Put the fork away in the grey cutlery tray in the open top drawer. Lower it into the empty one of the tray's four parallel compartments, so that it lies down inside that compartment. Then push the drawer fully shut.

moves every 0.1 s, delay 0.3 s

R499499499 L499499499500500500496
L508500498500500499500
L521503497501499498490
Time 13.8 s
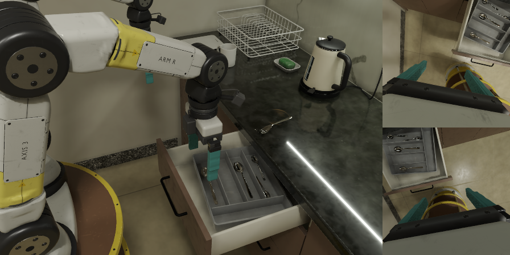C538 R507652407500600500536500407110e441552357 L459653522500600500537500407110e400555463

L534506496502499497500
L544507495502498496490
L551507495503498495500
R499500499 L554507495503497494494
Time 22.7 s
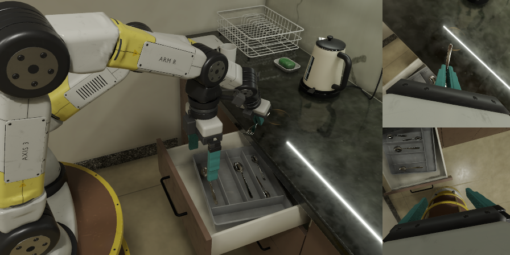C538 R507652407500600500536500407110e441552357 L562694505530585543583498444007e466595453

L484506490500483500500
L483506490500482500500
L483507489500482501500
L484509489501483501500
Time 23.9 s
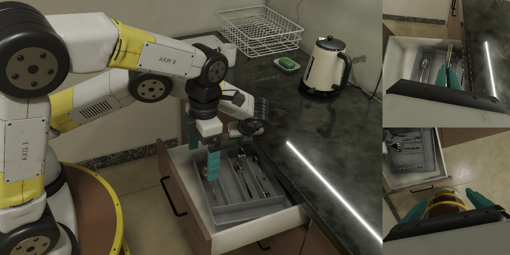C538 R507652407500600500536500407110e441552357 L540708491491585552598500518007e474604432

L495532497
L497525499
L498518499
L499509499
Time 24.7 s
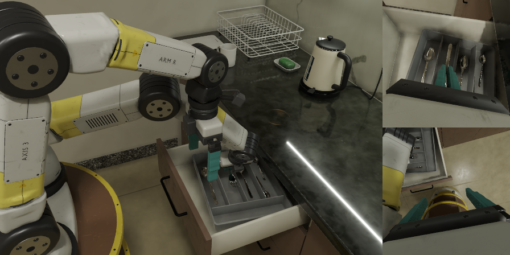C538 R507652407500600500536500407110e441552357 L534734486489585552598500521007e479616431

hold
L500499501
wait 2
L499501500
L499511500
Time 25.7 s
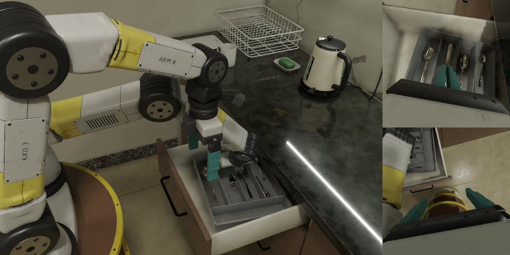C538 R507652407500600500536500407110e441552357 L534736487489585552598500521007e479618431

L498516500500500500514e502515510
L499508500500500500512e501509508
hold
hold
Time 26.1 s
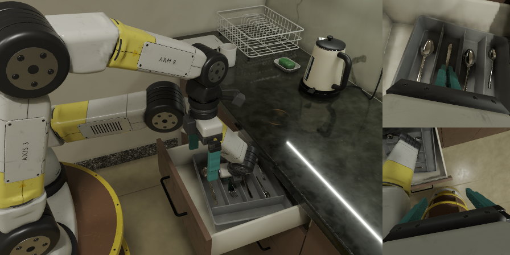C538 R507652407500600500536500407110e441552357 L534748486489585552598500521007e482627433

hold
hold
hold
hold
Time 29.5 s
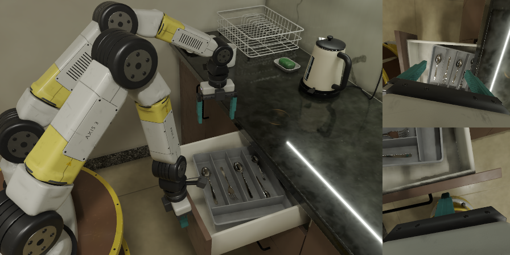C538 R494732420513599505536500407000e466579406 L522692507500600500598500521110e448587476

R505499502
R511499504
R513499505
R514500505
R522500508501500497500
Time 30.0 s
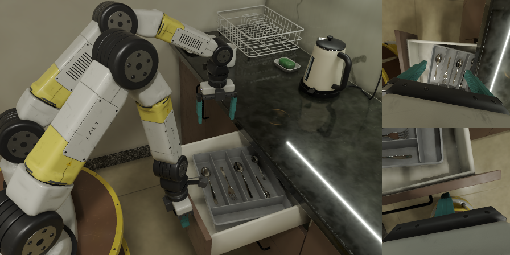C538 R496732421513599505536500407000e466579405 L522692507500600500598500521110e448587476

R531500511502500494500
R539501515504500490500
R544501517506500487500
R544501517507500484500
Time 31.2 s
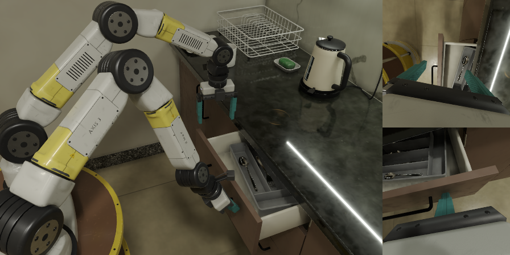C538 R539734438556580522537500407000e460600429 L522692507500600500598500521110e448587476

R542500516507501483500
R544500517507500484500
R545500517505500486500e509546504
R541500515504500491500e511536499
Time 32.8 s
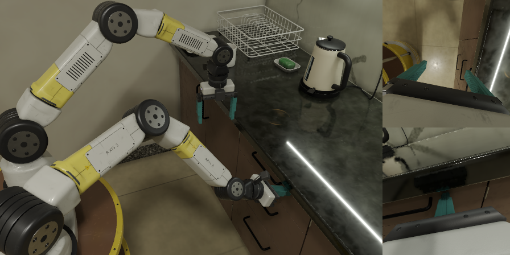C538 R587735457584542533537500407000e468643438 L522692507500600500598500521110e448587476

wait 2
R495496497
R483493492
R471492488e483488510
R467490486500500500540
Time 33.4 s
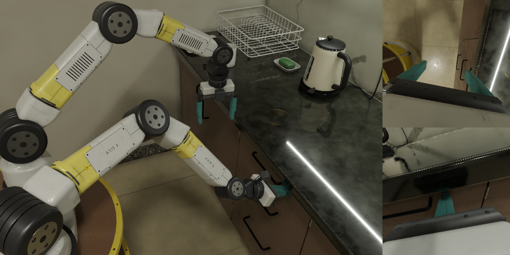C538 R587735457584543533537500407000e468643438 L522692507500600500598500521110e448587476

R468491487500500500540
R471492488500500500540
R476493489500500500540
R480494491500500500540
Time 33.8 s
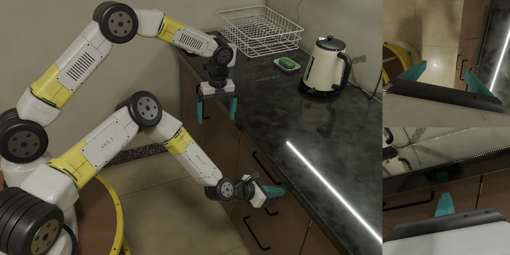C538 R577731453584542533537500407000e462637442 L522692507500600500598500521110e448587476

R488496495500500500540
R496499498500500500540
R499500499500500500524
hold
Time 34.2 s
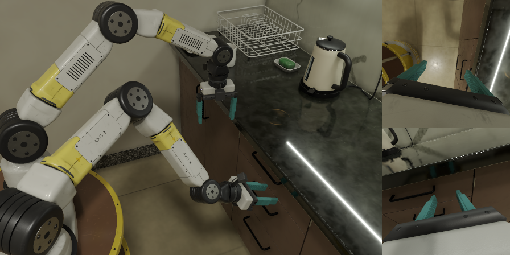C538 R567728449584542533537500407066e456631444 L522692507500600500598500521110e448587476

hold
hold
hold
hold
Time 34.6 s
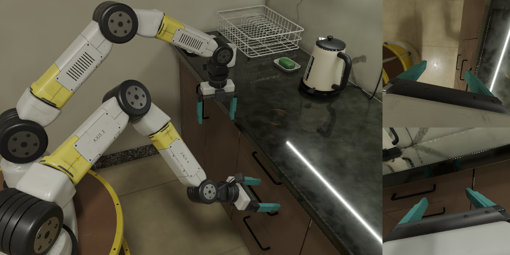C538 R566728449584543533537500407110e455631444 L523692507500600500598500521110e448587476

hold
hold
hold
hold
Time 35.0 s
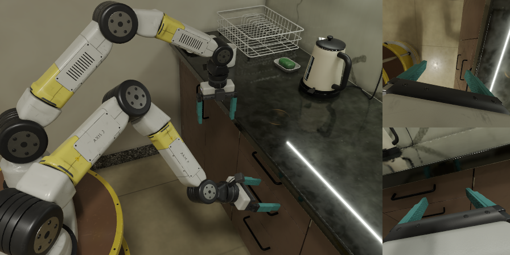C538 R566728449584543533537500407110e455631444 L522692507500600500598500521110e448587476

hold
hold
hold
hold
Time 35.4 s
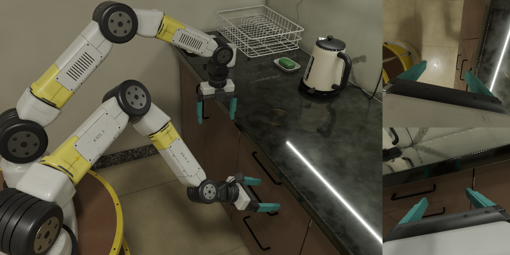C538 R566728449584543533537500407110e455631444 L522692507500600500598500521110e448587476

done
